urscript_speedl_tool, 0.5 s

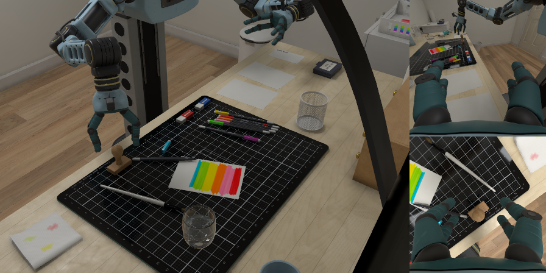R -214 639 808, 9 94 -34, -97 0 -26, 76, tips 19 -46 131, 19 46 131, -19 46 131, -19 -46 131. L 201 587 1364, -77 20 -61, -61 4 79, 112, tips 19 66 131, 19 -66 131, -19 -66 131, -19 66 131. Camera 746, 1 61 79, 100 -1 0

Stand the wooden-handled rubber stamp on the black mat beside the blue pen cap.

speedl(in_tool([-0.029, 0.002, 0.072, 0.00, 0.00, 0.00]), a=5) # right
rq_move(139) # right
set_thumb([0.000, 0.024, 0.000]) # right
set_index([0.000, -0.026, 0.000]) # right
set_middle([0.000, -0.027, 0.000]) # right
set_ring([0.000, 0.028, 0.000]) # right
speedl(in_tool([0.000, 0.000, 0.000, 0.00, 0.00, 0.00]), a=5) # left
rq_move(0) # left
set_thumb([0.000, 0.000, 0.000]) # left
set_index([0.000, 0.000, 0.000]) # left
set_middle([0.000, 0.000, 0.000]) # left
set_ring([0.000, 0.000, 0.000]) # left
